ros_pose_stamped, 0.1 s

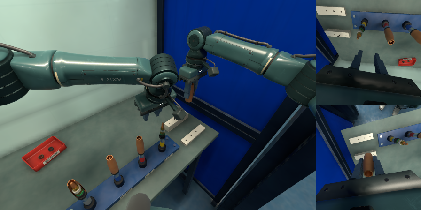R 569 -190 265, 0 0 -100, -58 82 0, 27. L 473 -27 255, 33 13 -94, -41 91 -2, 34. Base. Camera 114 -10 596, 77 -8 -64, -11 -99 0
right_pose: {position: {x: 0.5688, y: -0.1900, z: 0.2649}, orientation: {x: 0.302, y: -0.953, z: -0.002, w: 0.001}}
right_gripper: {position: 0.0270}
left_pose: {position: {x: 0.4725, y: -0.0266, z: 0.2553}, orientation: {x: -0.209, y: 0.961, z: 0.027, w: 0.178}}
left_gripper: {position: 0.0345}
base: {forward: 0.0000, left: 0.0000, turn_left: 0.000}

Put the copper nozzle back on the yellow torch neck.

right_pose: {position: {x: 0.5371, y: -0.1447, z: 0.2621}, orientation: {x: 0.302, y: -0.953, z: -0.003, w: 0.002}}
right_gripper: {position: 0.0143}
left_pose: {position: {x: 0.4562, y: 0.0239, z: 0.2676}, orientation: {x: -0.244, y: 0.963, z: 0.018, w: 0.115}}
base: {forward: -0.0001, left: -0.0001, turn_left: 0.000}
